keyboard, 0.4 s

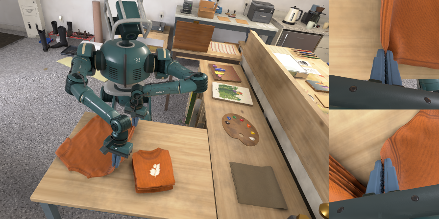R -122 752 562, -9 98 -15, -96 -5 29, 4. L -72 770 848, -3 100 1, -96 -3 29, 2. Base. Camera 802, 7 61 79, 99 -12 0

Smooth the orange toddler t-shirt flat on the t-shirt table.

R> a23 r21 w7 k1 l3 x3 L> a11 r11 w4 k1 l3 x2
